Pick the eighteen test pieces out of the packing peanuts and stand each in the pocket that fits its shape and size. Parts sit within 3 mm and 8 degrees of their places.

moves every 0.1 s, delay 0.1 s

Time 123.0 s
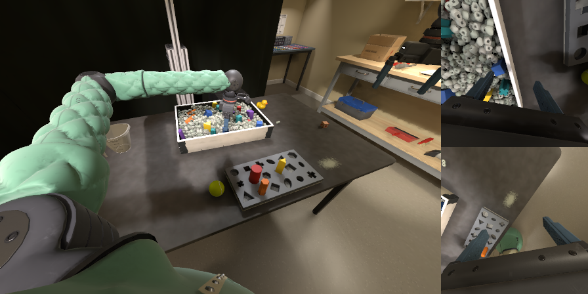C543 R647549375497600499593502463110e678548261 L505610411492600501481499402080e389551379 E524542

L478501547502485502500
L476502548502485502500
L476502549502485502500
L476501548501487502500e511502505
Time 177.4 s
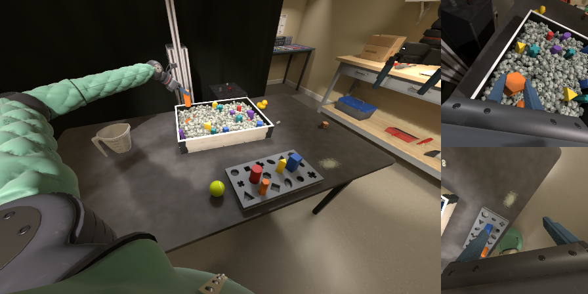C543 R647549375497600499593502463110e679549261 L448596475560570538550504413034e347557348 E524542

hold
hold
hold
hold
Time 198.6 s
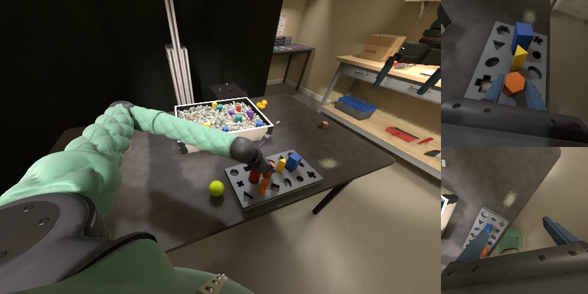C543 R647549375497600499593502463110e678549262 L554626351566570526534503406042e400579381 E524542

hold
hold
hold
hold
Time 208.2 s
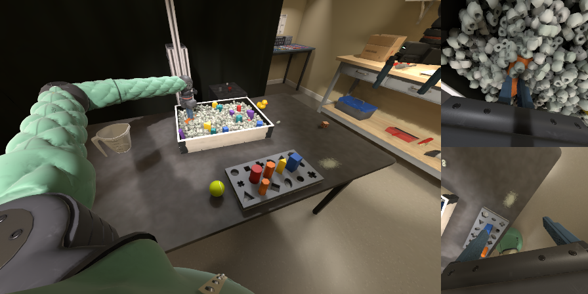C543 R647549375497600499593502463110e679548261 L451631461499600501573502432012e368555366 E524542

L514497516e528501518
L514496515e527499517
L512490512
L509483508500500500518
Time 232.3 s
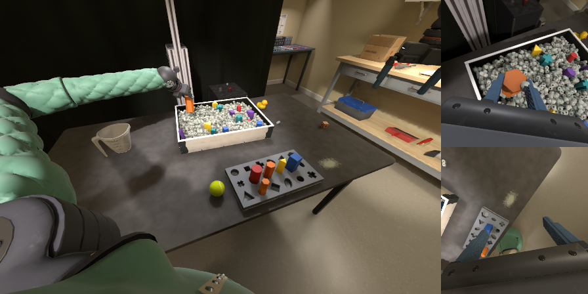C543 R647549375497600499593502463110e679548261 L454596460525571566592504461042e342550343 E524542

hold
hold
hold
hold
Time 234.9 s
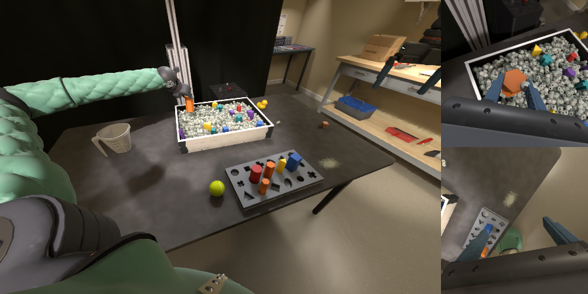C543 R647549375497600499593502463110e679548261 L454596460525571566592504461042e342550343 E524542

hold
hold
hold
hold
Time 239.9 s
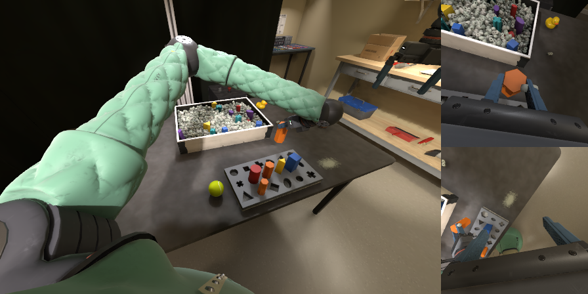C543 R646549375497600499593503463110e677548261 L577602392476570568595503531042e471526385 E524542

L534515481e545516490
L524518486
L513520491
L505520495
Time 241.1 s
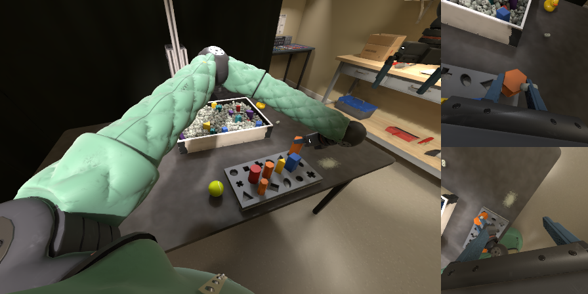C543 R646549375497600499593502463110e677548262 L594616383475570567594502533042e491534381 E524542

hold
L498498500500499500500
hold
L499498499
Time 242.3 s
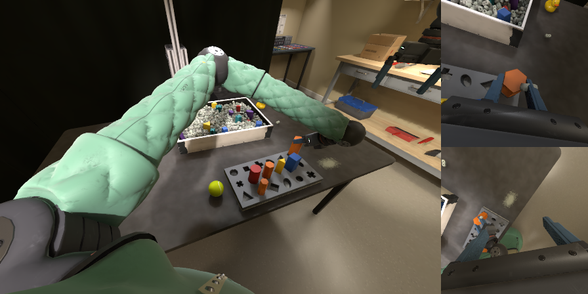C543 R646549375497600499593502463110e677548262 L593616383474570567594502534042e491534381 E524542

hold
hold
hold
hold
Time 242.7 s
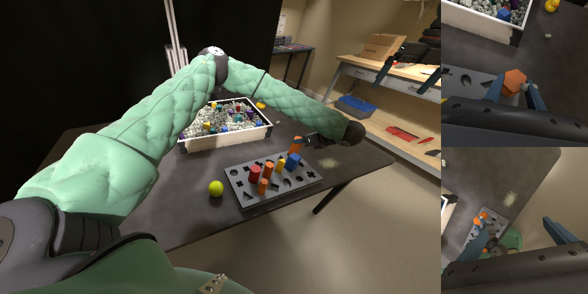C543 R646549375497600499593502463110e677548262 L593616383474570567594502534042e491534381 E524542

L499499499
L500501498501501500500
L500502498
L499503498
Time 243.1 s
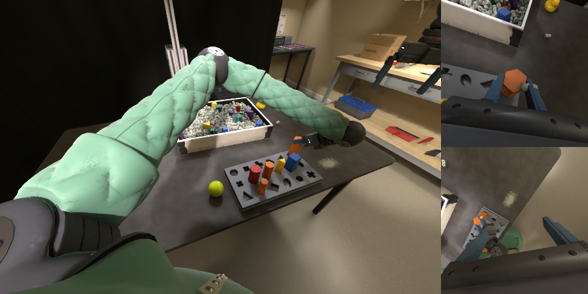C543 R646549375497600499593502463110e677548262 L593617383475570567594502533042e491534381 E524542

L498504499
L498504499e508507498
L499504499e507505498
L499503499
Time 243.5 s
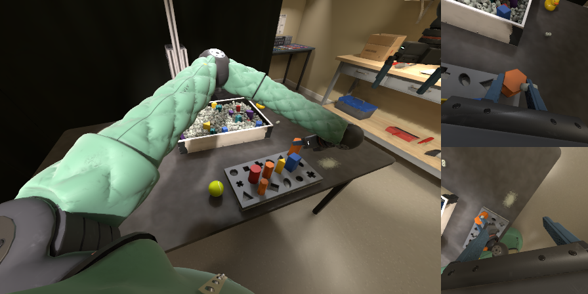C543 R646549375497600499593502463110e677548262 L593619383475569568594502533042e492535381 E524542

L499504499
L499505498
L499504498
L499504498
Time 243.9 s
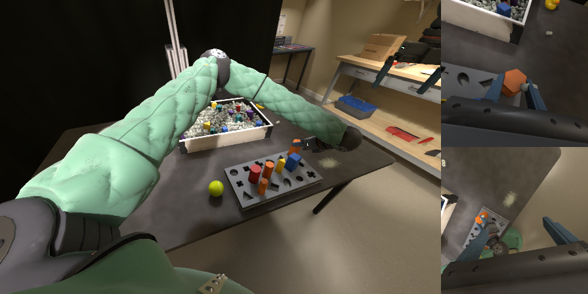C543 R646549375497600499593502463110e677548262 L593621383475569568594503533042e493536380 E524542

L499505498
L499505498
L499504498
L500502498499500500515
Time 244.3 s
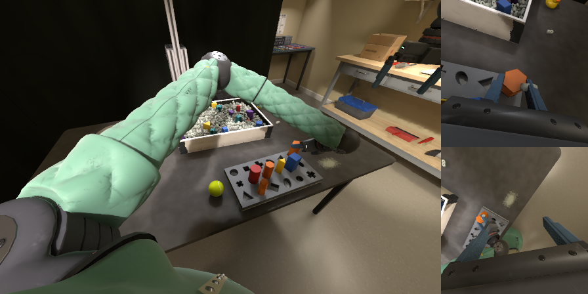C543 R646549375497600499593502463110e677548262 L593624383475568568594502533042e493537380 E524542

L500500498499500500508
hold
L499499499
hold
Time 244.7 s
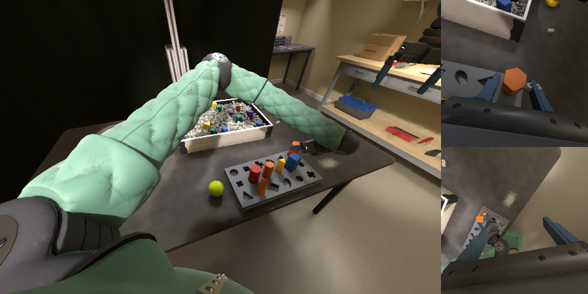C543 R646549375497600499593502463110e677548262 L594625383474569568595503533053e494538380 E524542

hold
hold
hold
hold
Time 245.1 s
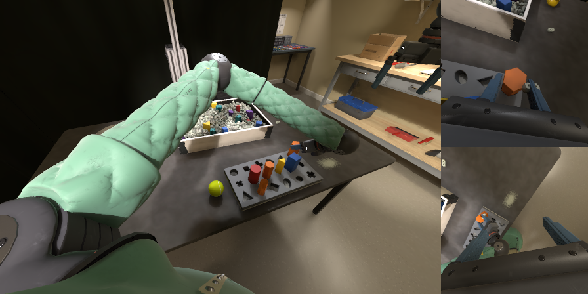C543 R646549375497600499593502463110e677548262 L594624383475569568594503533050e493538381 E524542

hold
hold
hold
hold
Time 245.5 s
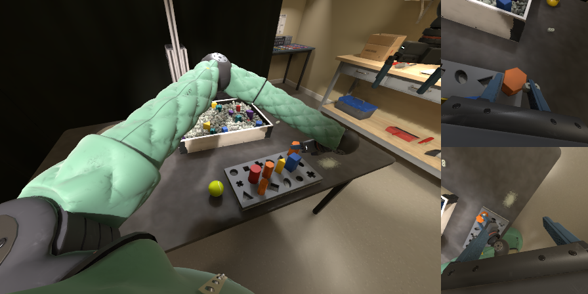C543 R646549375497600499593502463110e677548262 L594624383475569568594503533050e493538381 E524542

hold
hold
hold
hold
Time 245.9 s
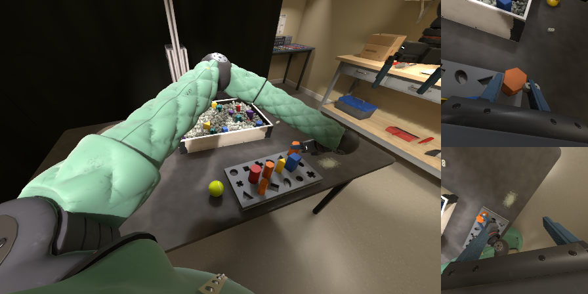C543 R646549375497600499593502463110e677548262 L594624383475569568594503533050e493538381 E524542

hold
hold
hold
hold
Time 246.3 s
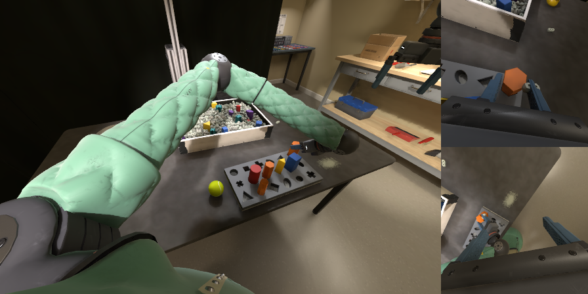C543 R646549375497600499593502463110e677548262 L594624383475569568594503533050e493538381 E524542

hold
hold
hold
hold
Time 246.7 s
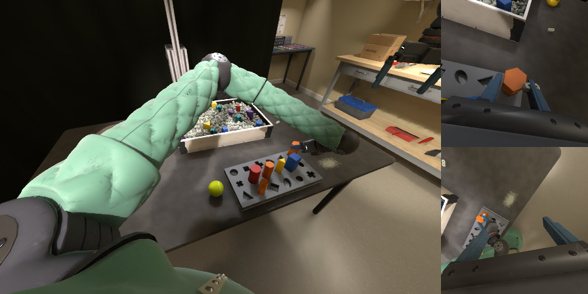C543 R646549375497600499593502463110e677548262 L594624383475569568594503533050e493538381 E524542

hold
hold
hold
hold
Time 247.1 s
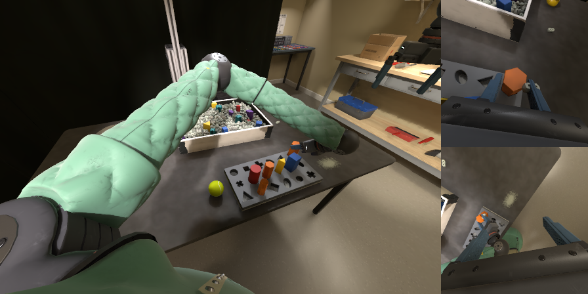C543 R646549375497600499593502463110e677548262 L594624383475569568594503533050e493538381 E524542

hold
hold
hold
hold
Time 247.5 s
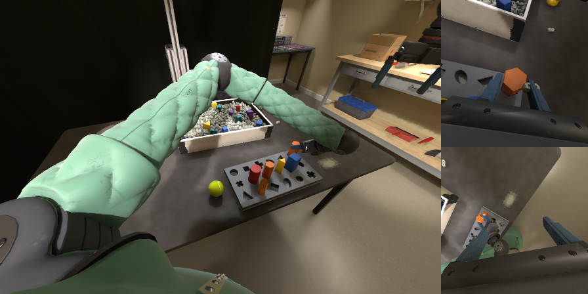C543 R646549375497600499593502463110e677548262 L594624383475569568594503533050e493538381 E524542

hold
hold
L499491500
L498481500
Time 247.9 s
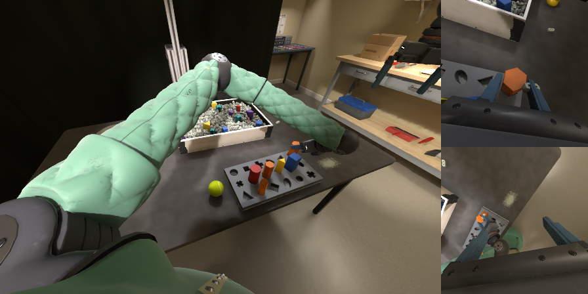C543 R646549375497600499593502463110e677548262 L594624383475569568594503533050e493538381 E524542

L495467504e494485500
L489460509499500500505e488479501
L479466519496501500500
L468479529493503501500
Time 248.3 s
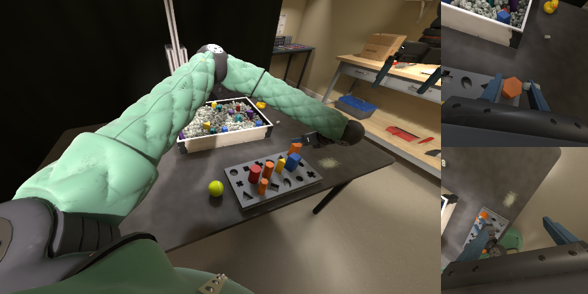C543 R646549375497600499593503463110e677548262 L592613385475569568595503532050e489531381 E524542

L463493536489506502500e453502513
L463498539485508502497e450505512
L462501537482510501500e448509511
L462501535481511501500
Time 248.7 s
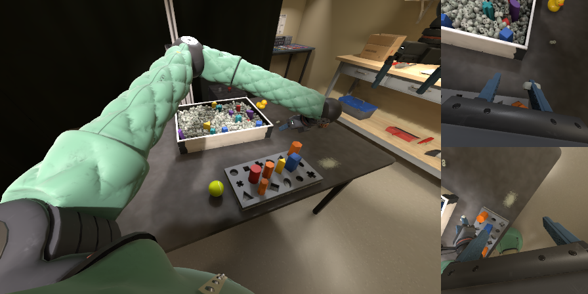C543 R646549375497600499593502463110e677548262 L578608399478578558597509524055e469528386 E524542

L462500535481511500500
L463501534482512499500
L463503535482512499500e459518503
L462505536482513498500e462516501
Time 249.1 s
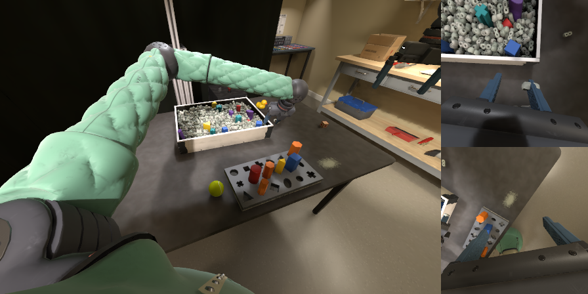C543 R646549375497600499593502463110e678548261 L563609413485591538599514504052e445533389 E524542

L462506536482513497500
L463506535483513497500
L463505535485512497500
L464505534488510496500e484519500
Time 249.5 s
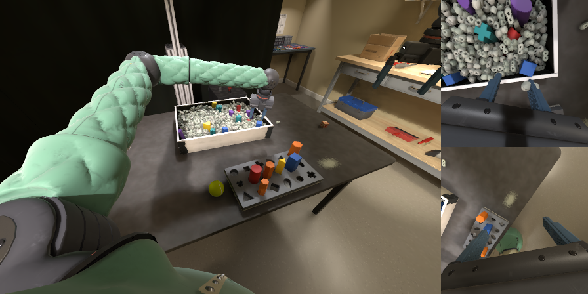C543 R646549375497600499593502463110e678548261 L548611428493599515598509483052e428539389 E524542

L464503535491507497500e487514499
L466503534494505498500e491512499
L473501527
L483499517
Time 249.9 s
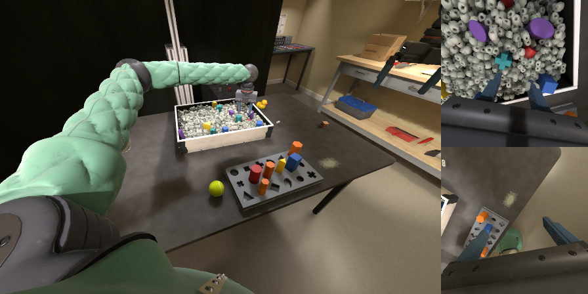C543 R646549374497600499593502463110e678548261 L534614443499600501596502471052e419544388 E524542

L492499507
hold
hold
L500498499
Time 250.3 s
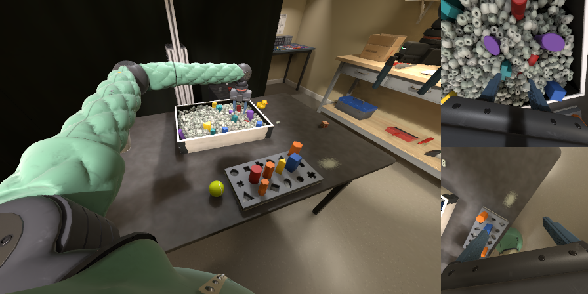C543 R646549374497600499593502463110e678548261 L529614448499600500595501470052e417545387 E524542

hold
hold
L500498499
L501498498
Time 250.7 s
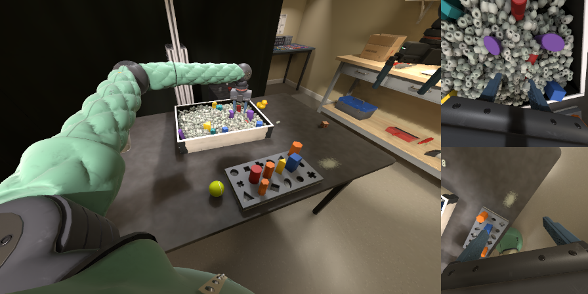C543 R646549374497600499593502463110e678548261 L529614448499600501595501470052e417545387 E524542

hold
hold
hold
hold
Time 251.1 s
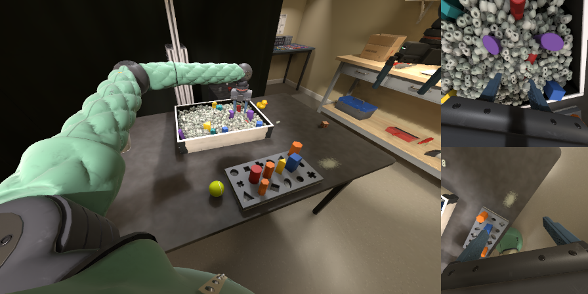C543 R646549374497600499593502463110e678548261 L529614448499600501595501470052e418545387 E524542

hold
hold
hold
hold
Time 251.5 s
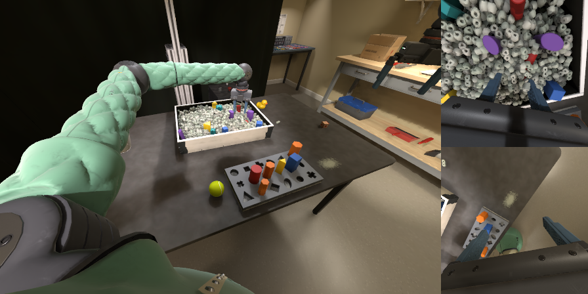C543 R646549374497600499593502463110e678548261 L529614448499600501595501470052e418545387 E524542

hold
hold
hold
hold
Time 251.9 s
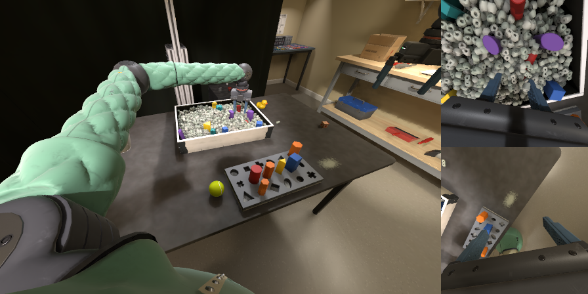C543 R646549374497600499593502463110e678548261 L529614448499600501595501470052e418545387 E524542

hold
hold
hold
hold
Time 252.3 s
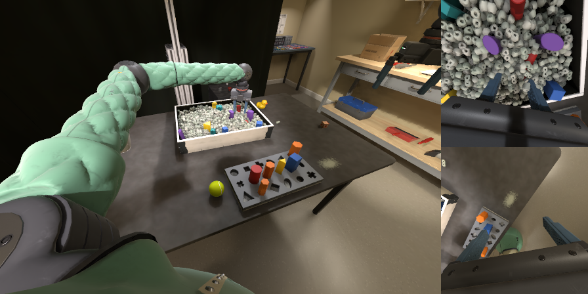C543 R646549374497600499593502463110e678548261 L529614448499600501595501470052e418545387 E524542

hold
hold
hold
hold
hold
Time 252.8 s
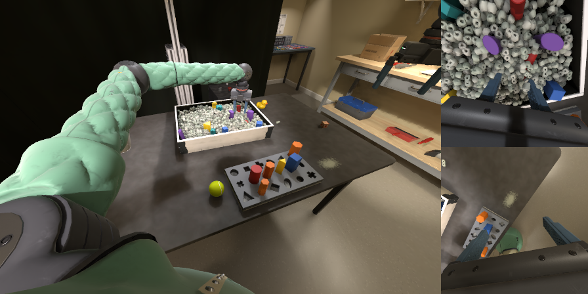C543 R646549374497600499593502463110e678548261 L529614448499600501595501470052e418545387 E524542

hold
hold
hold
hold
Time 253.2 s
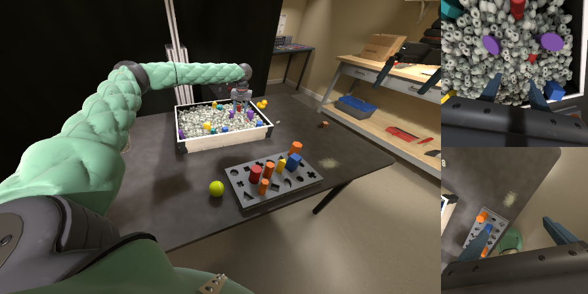C543 R646549374497600499593502463110e678548261 L529614448499600501595501470052e418545387 E524542

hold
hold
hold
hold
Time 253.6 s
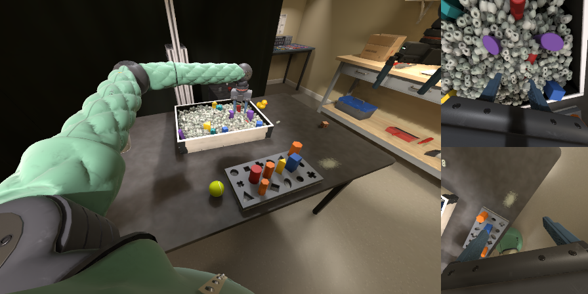C543 R646549374497600499593502463110e678548261 L529614448499600501595501470052e418545387 E524542

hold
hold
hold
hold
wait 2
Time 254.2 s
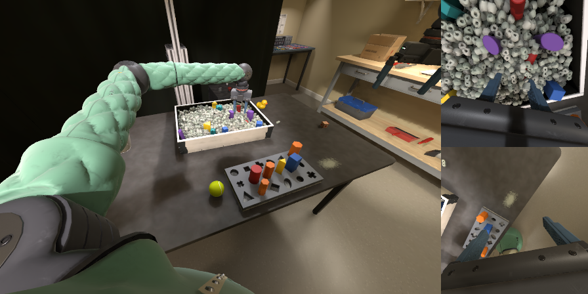C543 R646549374497600499593502463110e678548261 L529614448499600501595501470052e418545387 E524542

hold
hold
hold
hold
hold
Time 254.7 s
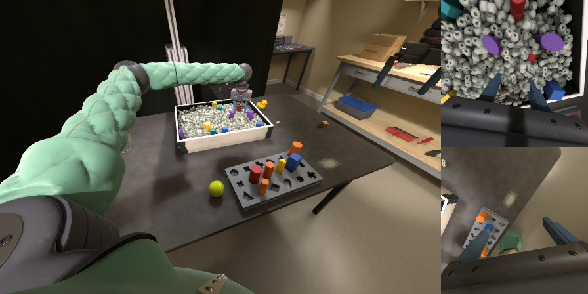C543 R646549374497600499593502463110e678548261 L529614448499600501595501470052e418545387 E524542

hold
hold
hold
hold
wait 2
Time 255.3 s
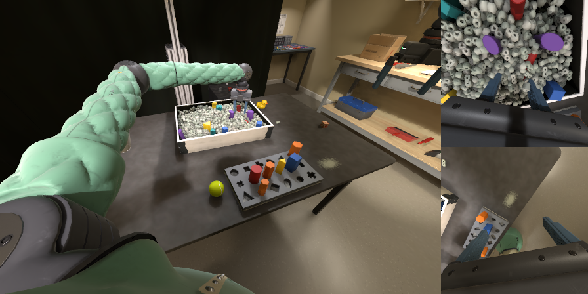C543 R646549374497600499593502463110e678548261 L529614448499600501595501470052e418545387 E524542

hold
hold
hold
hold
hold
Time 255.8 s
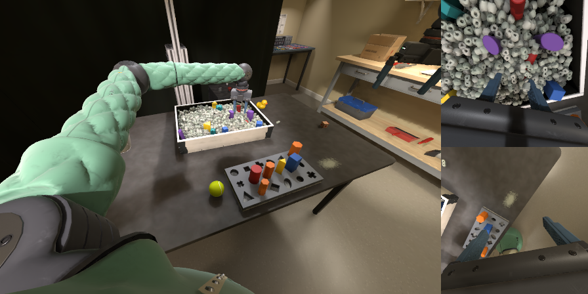C543 R646549374497600499593502463110e678548261 L529614448499600501595501470052e418545387 E524542

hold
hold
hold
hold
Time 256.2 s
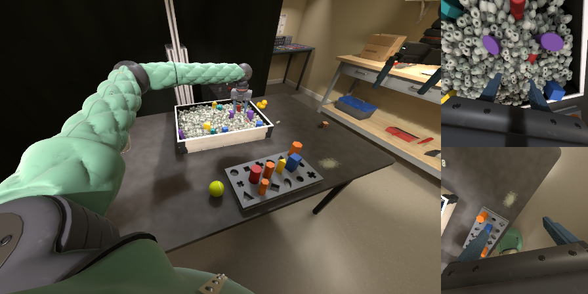C543 R646549374497600499593502463110e678548261 L529614448499600501595501470052e418545387 E524542

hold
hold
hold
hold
